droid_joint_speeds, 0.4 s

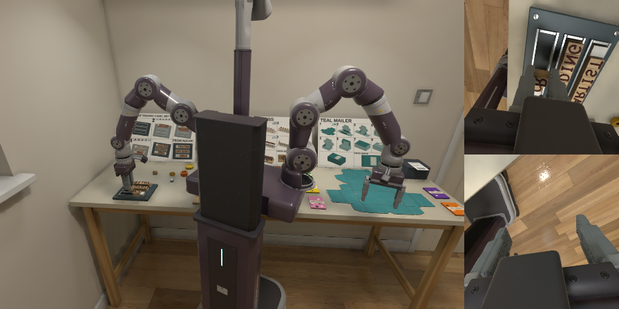R joints 74 -4 40 108 0 37 -75, 140 -476 147, 0 0 -100, 0 -100 0, 94. L joints 115 44 -3 113 1 27 -3, -106 544 64, 0 0 -100, 93 38 1, 21. Torso joints 678. Base. Camera -788 -321 674, 82 40 -41, 44 -90 1

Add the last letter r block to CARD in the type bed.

[0.00, 0.00, 0.00, 0.00, 0.00, 0.00, 0.00, 0.00, -0.01, 0.12, 0.06, -0.04, -0.03, -0.15, 0.04, 0.83, 0.000, 0.000, 0.000, 0.000]
